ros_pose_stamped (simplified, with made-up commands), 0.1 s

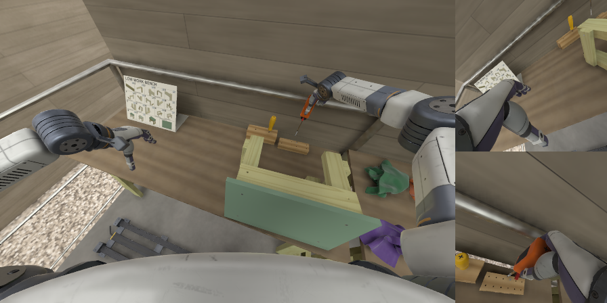R 774 -409 290, 11 7 -99, 85 -53 5, 37, tips 14 18 128, 21 71 128, 2 70 130, -10 43 56, -22 41 51. L 445 291 348, 0 0 -100, -97 26 0, 96, tips 15 13 123, 21 -106 124, 4 -106 126, -12 -107 121, -28 -105 102. Base. Head 0 52. Camera 126 0 764, 62 0 -79, 0 -100 0
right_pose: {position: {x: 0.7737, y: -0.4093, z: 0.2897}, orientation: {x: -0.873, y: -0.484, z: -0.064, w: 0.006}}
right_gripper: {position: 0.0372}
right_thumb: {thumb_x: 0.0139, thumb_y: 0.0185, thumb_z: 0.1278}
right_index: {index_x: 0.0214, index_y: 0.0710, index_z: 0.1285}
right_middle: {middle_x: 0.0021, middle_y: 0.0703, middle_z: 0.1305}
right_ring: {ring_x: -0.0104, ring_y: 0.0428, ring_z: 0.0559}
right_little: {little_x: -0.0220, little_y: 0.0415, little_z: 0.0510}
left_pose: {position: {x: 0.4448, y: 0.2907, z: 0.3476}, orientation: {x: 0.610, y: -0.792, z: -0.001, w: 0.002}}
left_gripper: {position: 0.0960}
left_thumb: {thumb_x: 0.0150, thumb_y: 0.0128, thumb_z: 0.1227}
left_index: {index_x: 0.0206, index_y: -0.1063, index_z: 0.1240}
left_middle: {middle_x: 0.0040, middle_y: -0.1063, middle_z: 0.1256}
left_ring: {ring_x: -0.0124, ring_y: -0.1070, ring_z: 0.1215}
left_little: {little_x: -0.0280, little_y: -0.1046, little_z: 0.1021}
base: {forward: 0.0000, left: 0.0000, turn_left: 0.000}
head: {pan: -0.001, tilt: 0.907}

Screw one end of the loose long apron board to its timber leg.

right_pose: {position: {x: 0.7609, y: -0.3981, z: 0.3068}, orientation: {x: -0.855, y: -0.514, z: -0.068, w: 0.008}}
right_gripper: {position: 0.0221}
right_thumb: {thumb_x: 0.0142, thumb_y: 0.0357, thumb_z: 0.1260}
right_index: {index_x: 0.0211, index_y: 0.0618, index_z: 0.1270}
right_middle: {middle_x: 0.0030, middle_y: 0.0593, middle_z: 0.1275}
right_ring: {ring_x: -0.0106, ring_y: 0.0431, ring_z: 0.0557}
right_little: {little_x: -0.0215, little_y: 0.0412, little_z: 0.0514}
left_pose: {position: {x: 0.4444, y: 0.2908, z: 0.3476}, orientation: {x: 0.610, y: -0.792, z: 0.000, w: 0.002}}
left_index: {index_x: 0.0205, index_y: -0.1063, index_z: 0.1241}
left_little: {little_x: -0.0280, little_y: -0.1047, little_z: 0.1022}
base: {forward: 0.0001, left: 0.0001, turn_left: 0.000}
head: {pan: -0.003, tilt: 0.907}
